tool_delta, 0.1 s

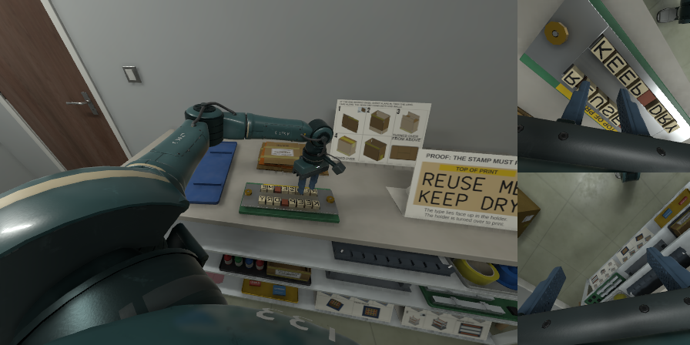R 429 220 -116, 0 100 0, -72 0 70, 110. L 167 417 446, 1 100 0, -89 1 -46, 38. Base. Head 44 38. Camera 1368, 0 61 79, 100 0 0

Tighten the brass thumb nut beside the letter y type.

R500500500 L485522500499499455500 B500500500 E499500
